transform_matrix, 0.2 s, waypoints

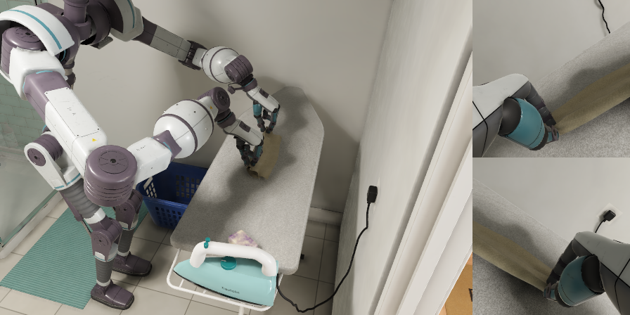R 656 -7 930, 1 0 -100, 100 0 1, 0, tips 22 53 153, 24 73 155, 9 56 79. L 661 226 928, 0 0 -100, -100 0 0, 0, tips 22 -53 153, 24 -73 155, 9 -56 79. Camera 911 -1093 1755, -22 78 -59, 96 28 1
right matrix: -0.002 1.000 0.008 0.656 1.000 0.002 -0.003 -0.007 -0.003 0.008 -1.000 0.930; gripper: 0.000; thumb: 0.022 0.053 0.153; index: 0.024 0.073 0.155; middle: 0.009 0.056 0.079
left matrix: -0.004 -1.000 0.004 0.661 -1.000 0.004 -0.005 0.226 0.005 -0.004 -1.000 0.928; gripper: 0.000; thumb: 0.022 -0.053 0.153; index: 0.024 -0.073 0.155; middle: 0.009 -0.056 0.079

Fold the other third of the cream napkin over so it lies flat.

right matrix: -0.010 1.000 0.005 0.633 1.000 0.010 -0.003 -0.007 -0.003 0.005 -1.000 0.907; thumb: 0.023 0.068 0.148; index: 0.027 0.058 0.150; middle: 0.009 0.055 0.079
left matrix: -0.005 -1.000 0.001 0.639 -1.000 0.005 -0.005 0.225 0.005 -0.001 -1.000 0.904; thumb: 0.023 -0.067 0.148; index: 0.027 -0.058 0.150; middle: 0.009 -0.055 0.078
